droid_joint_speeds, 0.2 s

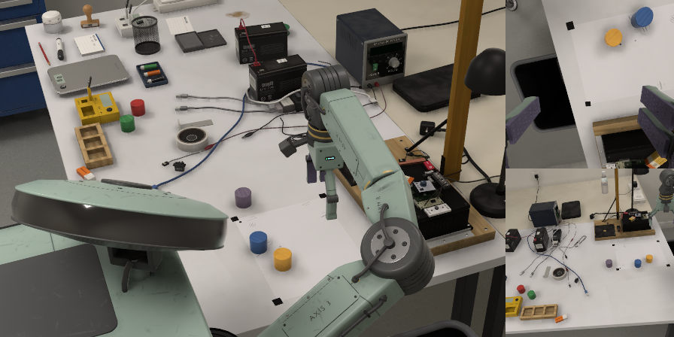R joints 1 117 -78 84 -63 104 -79, 576 375 216, 0 0 -100, 20 98 0, 109. Torso joints 519. Camera 69 -756 1174, 25 77 -58, 94 -33 -4

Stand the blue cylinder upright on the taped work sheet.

[-0.23, -0.02, -0.20, 0.03, -0.01, -0.18, 0.87, 0.13, 0.000]
